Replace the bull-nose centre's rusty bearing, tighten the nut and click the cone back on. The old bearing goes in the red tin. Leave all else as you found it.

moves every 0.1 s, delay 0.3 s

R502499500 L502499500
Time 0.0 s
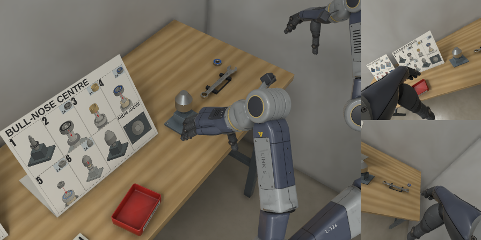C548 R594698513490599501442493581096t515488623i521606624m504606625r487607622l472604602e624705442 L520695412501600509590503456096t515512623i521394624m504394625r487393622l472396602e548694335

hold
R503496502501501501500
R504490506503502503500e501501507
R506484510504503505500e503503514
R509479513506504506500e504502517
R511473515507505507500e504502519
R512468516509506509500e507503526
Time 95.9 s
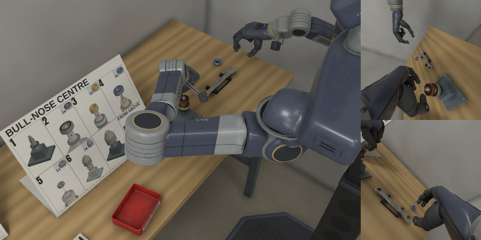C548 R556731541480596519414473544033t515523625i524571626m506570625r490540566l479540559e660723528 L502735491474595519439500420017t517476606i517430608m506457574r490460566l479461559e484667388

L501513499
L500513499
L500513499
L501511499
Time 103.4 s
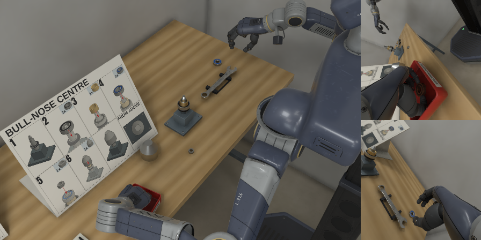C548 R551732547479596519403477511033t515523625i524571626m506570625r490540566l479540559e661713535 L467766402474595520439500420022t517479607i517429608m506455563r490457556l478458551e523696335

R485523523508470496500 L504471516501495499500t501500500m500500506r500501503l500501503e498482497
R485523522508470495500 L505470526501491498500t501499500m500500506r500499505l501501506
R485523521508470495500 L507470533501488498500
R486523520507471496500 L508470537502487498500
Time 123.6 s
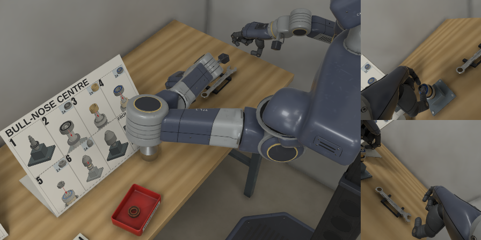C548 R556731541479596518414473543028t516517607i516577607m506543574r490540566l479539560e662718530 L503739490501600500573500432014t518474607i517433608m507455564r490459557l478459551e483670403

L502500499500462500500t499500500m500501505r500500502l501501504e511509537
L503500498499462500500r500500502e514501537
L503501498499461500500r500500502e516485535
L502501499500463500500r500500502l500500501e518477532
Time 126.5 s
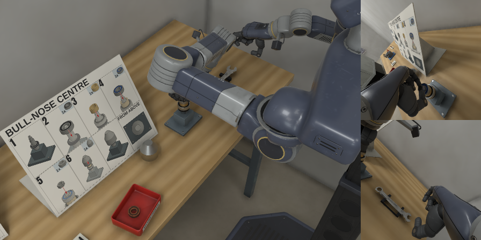C548 R557731541479596518414473543028t516517607i516577607m506543574r490540566l479539560e663718530 L504739490500600500590500543003t518467606i518439608m507457568r490460561l479460555e494662437

L500500500501537500500e491489471
L500500500501536500500m500499498r499499499l500499499
L501500501500536500500e492492467
L501500501500537500500
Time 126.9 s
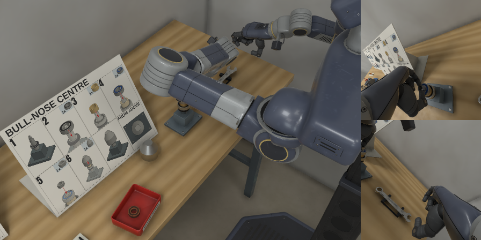C548 R556731541479596518414473543028t516517607i516577607m506543574r490540566l479539560e662718530 L503740489500600499600500491003t518467606i518439608m507457565r490459557l479459552e491657428

L501500501500537500500m500499499r500498499l500500499e495494466
L502500501500536499500
L502500501500536499500e495506468
L503500500500535500500e494512470
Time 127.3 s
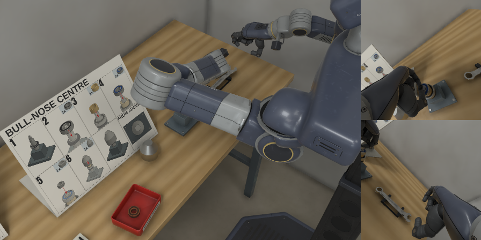C548 R556731541479596518414473543028t516517607i516577607m506543574r490540566l479539560e662718530 L502740490500600500580500440004t518467606i518440608m507456563r490458556l478458552e487653413

L503500500500532500500e496512478
L503500500500529499500
L503500500500527499500
L503500500501527500500
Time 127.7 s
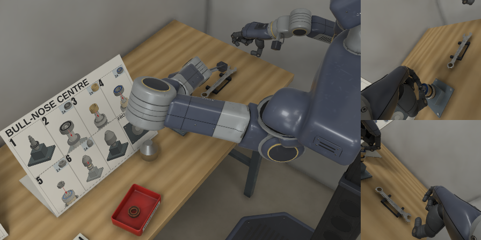C548 R556731541479596518414473543028t516517607i516577607m506543574r490540566l479539560e663718530 L502740490500600499537499407004t518467606i518440608m507455562r490457556l478458551e486654399

L503500500501527500500
L503500500500528500500
L503500500499533500500
L504500500500536500500
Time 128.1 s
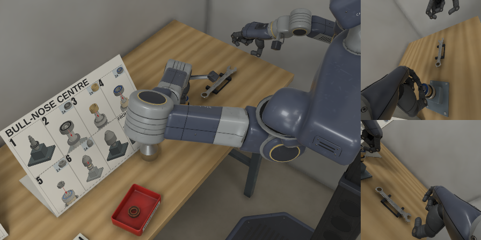C548 R556731541479596518414473543028t516517607i516577607m506543574r490540566l479539560e663718530 L502740491500600500496500400004t518467607i518440608m507455562r490457556l478458551e485659394

L504500499500537500500e499531518
L504500499500538500500e500520525
L504500499499538500500e501512532
L504500498499537500500e502507536
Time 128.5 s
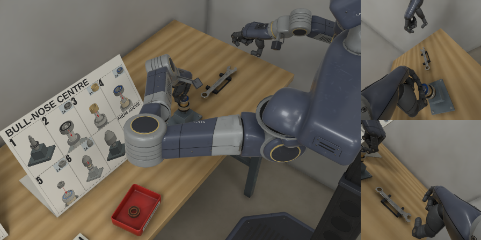C548 R556731541479596518414473543028t516517607i516577607m506543574r490540566l479539560e663718530 L502740491499600500451500413004t518467607i518440608m507455562r490457556l478458551e482677393

L504500498499537500500e504503538
L504500498499537500500e507503539
L503500497499537500500e509501539
L503500497499534500500
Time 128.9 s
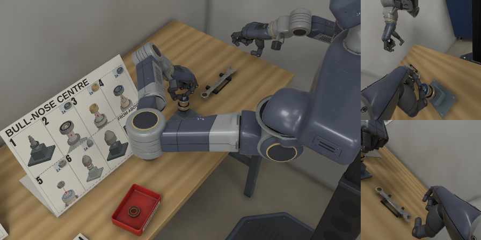C548 R556731541479596518414473543028t516517607i516577607m506543574r490540566l479539560e663718530 L503740491500600501412500453004t518467607i518440608m507455562r490457556l478458551e483682405

L503500497499528500500
L503500497499519500500e507497520
L502500497499509501500
hold
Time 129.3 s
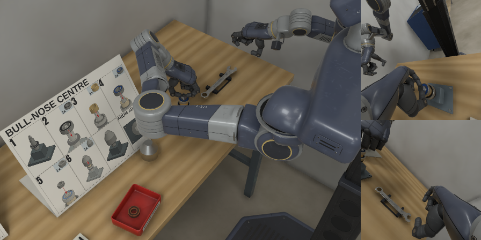C548 R556731541479596518414473544028t516517607i516577607m506543574r490540566l479539560e663717529 L503740491500600501400500504004t518467607i518440609m507455562r490457556l478458551e486683421

hold
L501499498500500500500
hold
hold
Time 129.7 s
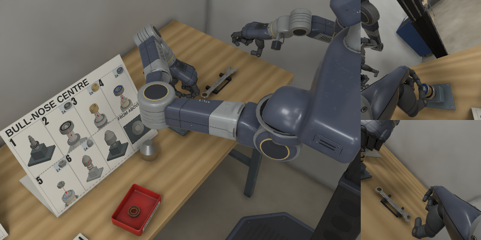C548 R556731541479596518414473543028t516517607i516577607m506543574r490540566l479539560e663717529 L503740491500600501402500521004t518467607i518440609m507455562r490457556l478458551e487682426

hold
L501499499500500500500
hold
hold
hold
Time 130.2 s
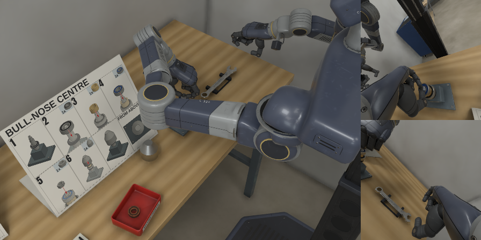C548 R556731541479596518414473543028t516517607i516577607m506543574r490540566l479539560e663717529 L503740491500600501402500521004t518467607i518440609m507455562r490457556l478458551e487682426

L501500498499491501500t501482491i503519488
L501500497499480501500t500494497i501507497
L501500497500469500500t500501500i499499500e491504469
L500500498500461500500t501502500i499497500
L500500498500458500500t502503500i499496500e492500459
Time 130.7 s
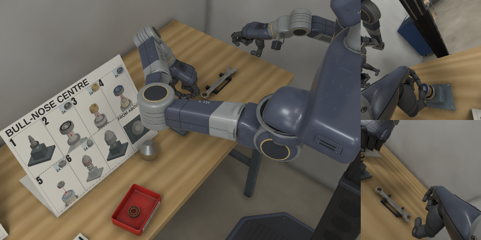C548 R556731541479596518414473543028t516517607i516577607m506543574r490540566l479539560e663717529 L503740491500600500401500515004t518467607i519440609m507455562r490457556l478458551e487682424

L500499498500457500500t502505501i500496500
L500498498500456500500t501507499i499493499m500501505r500502504l501502504e497494459
L500498498501456500500i499495499m500502507r500501503l500501503e499487464
L500499498501457500500t499502499m500501508r500502507l501502506e499475472
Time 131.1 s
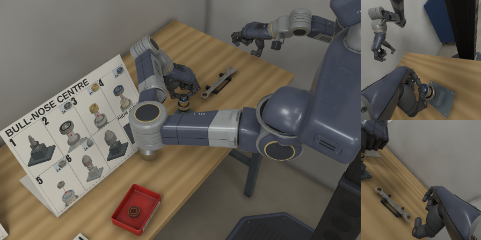C548 R556731541479596518414473544028t516517607i516577607m506543574r490540566l479539560e663717529 L503740491500600500408499462008t516470607i518437609m507455562r490457556l478458551e483683409

L500499499501459500500m500500506r500501504l500501503e501461483
L500499499501464500500t500498500m500500505r500500504l500500503
L500499499500470500500t500499500r500500502l500500502e505456504
L501500498500473500500r500500502l501501502
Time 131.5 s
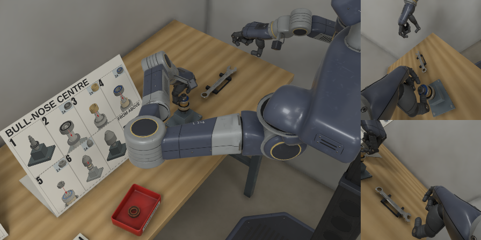C548 R557731541479596518414473544028t516517607i516577607m506543574r490540566l479539560e663717529 L503739491500600499451499413017t517476606i517431608m507457569r490458560l478460554e482676394

L501499498500474500500r500500502l501501502e503484507
L502499498500473500500r500500502e497511501
L500500499500472500500r500501501e495522504
L499500499500468500500r500501501
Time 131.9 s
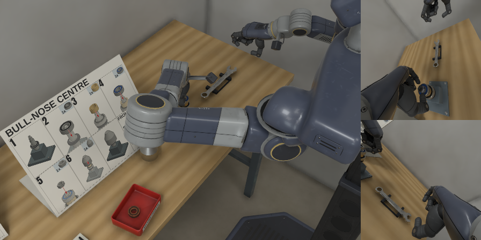C548 R556731541479596518414473543028t516517607i516577607m506543574r490540566l479539560e663717529 L503739490500600499498499400016t517475607i517431608m507457574r490459564l478461558e485657395

L500499499500462500500
L501499499501458501500
L501499499500456501500e503509543
L501499499500456500500
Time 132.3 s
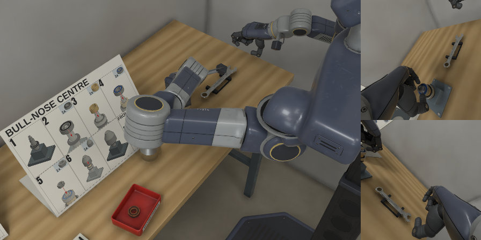C548 R556731541479596518414473543028t516517607i516577607m506543574r490540566l479539560e663717529 L503740490501600499540499408016t517475607i517431608m507457574r490460566l479461559e483663397

L501500499499457500500e509508546
L502501498499457500500e512501545
L502500498499457500500
L502500498499457500500e514506536
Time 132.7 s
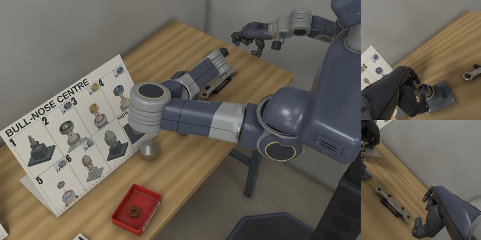C548 R557731541479596518414473544028t516517607i516577607m506543574r490540566l479539560e663717529 L503739490501600501591500459016t517475607i517431608m507457574r490460566l479461559e485669417

L502501498499457500500e518492536
L501501499499457500500e521479534
L502500499499457500500e522477530
L502499499500462500500e519481523
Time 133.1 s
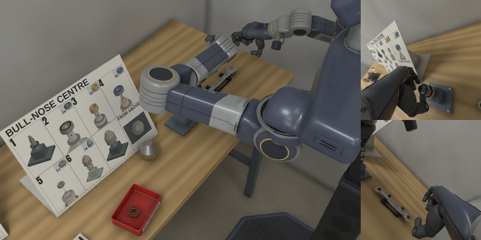C548 R557731541479596518414473543028t516517607i516577607m506543574r490540566l479539560e663717529 L503739490500600501599499515016t517475607i517431608m507457574r490460566l479461559e489671430

L501499499500470500500e514487515
L500499499500482499500
L500499499500493500500
hold
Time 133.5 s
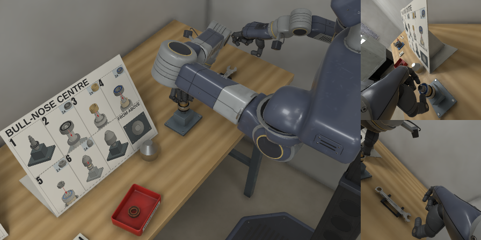C548 R557731541479596518414473543028t516517607i516577607m506543574r490540566l479539560e663717529 L504740490500600500571500571016t517475607i517431608m507457574r490460566l479461559e498662443

L500500498
hold
hold
hold
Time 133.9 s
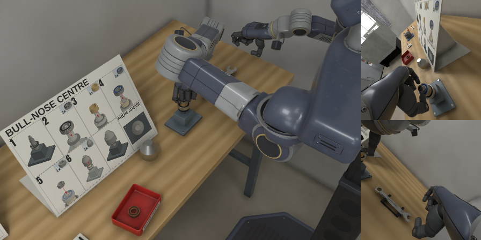C548 R557731541479596518414473543028t516517607i516577607m506543574r490540566l479539560e663717529 L504740490500600500558500581016t517475607i517431608m507457574r490460566l479461559e500661445

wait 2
Lt501495500i501505500
L500499498
Lt500496500i500505500
Lt500498500i500505500
Li501505500
Lt500498500i501505500
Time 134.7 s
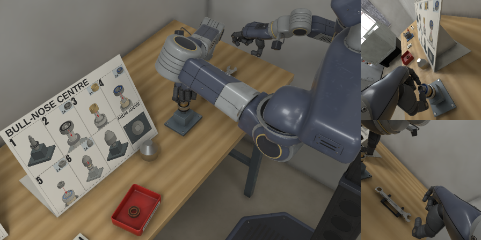C548 R557731541479596518414473543028t516517607i516577607m506543574r490540566l479539560e663717529 L504740490500600500558500581009t518470607i518436608m507457574r490460566l479461559e499661445

Lt500497500i500500499
L500500499t500498500i500501500
Lt501492495i502510495m500500499r500500498l500499499
Lt502483490i504518489m500500497r500500497l501500498
L500500498500502500500t503478486i505523484l501500497
L500500499501510499500m500500497r500500497l501500497
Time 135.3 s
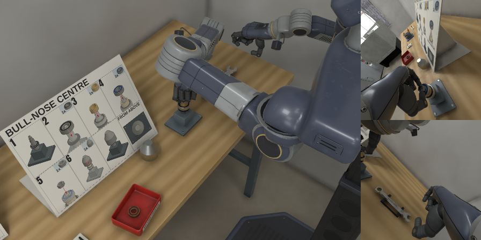C548 R557731541479596518414473543028t516517607i516577607m506543574r490540566l479539560e663717529 L504740490500600500558500581005t518468607i518439608m507457574r490460566l479461559e499661445

L500499498501519499500t503477486i505523484m500500497r500500497
L499500498500527500500m500500497r500500497l500500498e497489492
L499500499500534501500m500500497r500500497l500500498
L499500499500537500500
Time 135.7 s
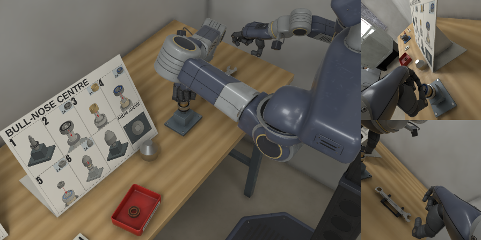C548 R557731541479596518414473543028t516517607i516577607m506543574r490540566l479539560e663717529 L504740490501600500570499572004t520467606i518440608m507457570r490460562l479461556e498659443

L499500500500537500500m500500497r500499497l500499498e493486482
L499500500500537500500
L499500500500537500500m500500497l500499498e492487476
L500500500500537500500i505524483m500499498r500499499e486498470
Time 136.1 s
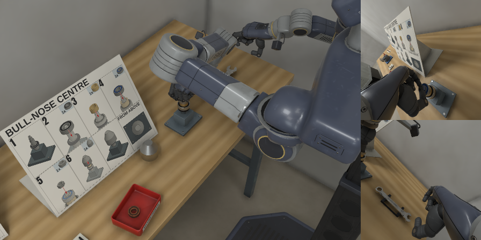C548 R557731541479596518414473543028t516517607i516577607m506543574r490540566l479539560e663717529 L503740489500600500597500526004t520467607i518440609m507457566r490460559l479461553e496653436

L500500500500537500500
L500500501500537500500
L501500501500538500500t500477485m500499499r499499499l500499499
L502501500500538499500e488507460
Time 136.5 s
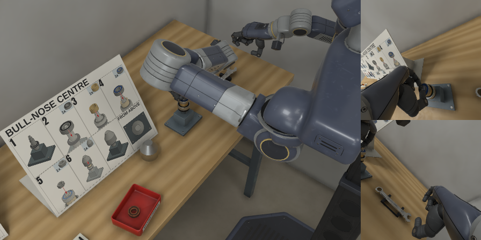C548 R556731541479596518414473543028t516517607i516577607m506543574r490540566l479539560e663717529 L503740489500600500597500476004t520467607i518440609m507456564r490459557l478460552e492651427

L502501500500537499500
L502501500501536500500
L503501500500536500500e497504473
L503501500500533500500e497509478
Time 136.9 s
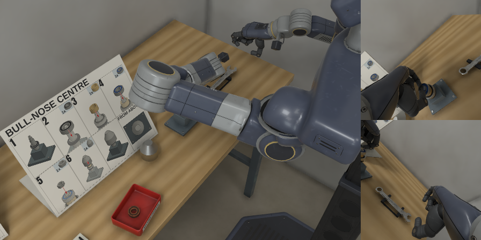C548 R556731541479596518414473543028t516517607i516577607m506543574r490540566l479539560e663717529 L502740490500600499569499427004t519467607i518440609m507455563r490458556l478459551e487651411

L503501499500529499500e497510483
L503501499500527499500
L503501499500526500500
L503501499500526500500e493535489
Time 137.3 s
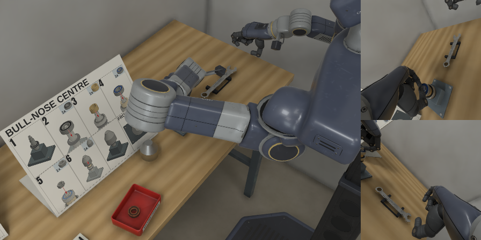C548 R556731541479596518414473543028t516517607i516577607m506543574r490540566l479539560e663717529 L502740490500600500519500402004t519467607i518440609m507455563r490458556l478459551e486654397

L503501499500529499500e491560485
L503501499499533499500e494563495
L503501499499536499500
L504501499499538499500
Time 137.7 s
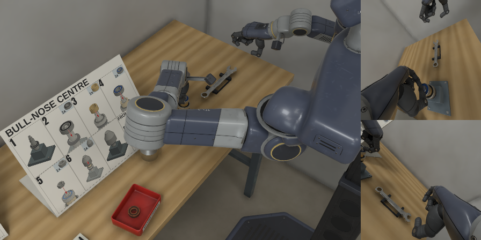C548 R557731541479596518414473544028t516517607i516577607m506543574r490540566l479539560e663717529 L502740491499600500484500401004t519467607i518440609m507455563r490458556l478459551e484661393

L504501498500538500500e500518527
L503501498500538500500e501509531
L503501498499539500500
L503501497499538500500
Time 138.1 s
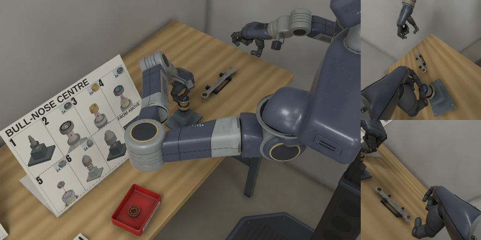C548 R556731541479596518414473544028t516517607i516577607m506543574r490540566l479539560e663718530 L502740491499600500430500428004t519467607i518440609m507455563r490458556l478459551e483683398

L503501497499538500500e506499539
L503501497499538500500e508493539
L503501497500535500500e509492535
L502501496500528500500
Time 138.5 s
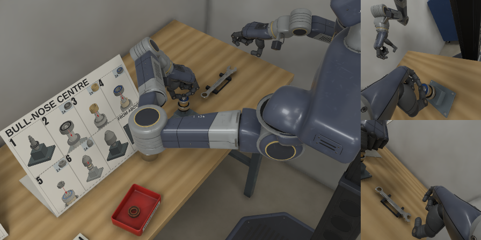C548 R556731541479596518414473544028t516517607i516577607m506543574r490540566l479539560e663717529 L503740491500600500402500478004t519467607i518440609m507455563r490458556l478459551e484684413

L501501496499519500500
L501501497499509500500
hold
hold
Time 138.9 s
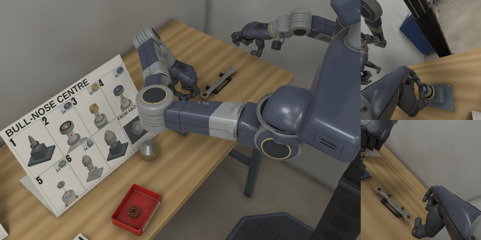C548 R557731541479596518414473544028t516517607i516577607m506543574r490540566l479539560e663717529 L503740491500600501401500517005t518467607i518440609m507455563r490458556l478459551e487682423

R500499498 L500499498500500500500
hold
Li505524481r500499499
hold
hold
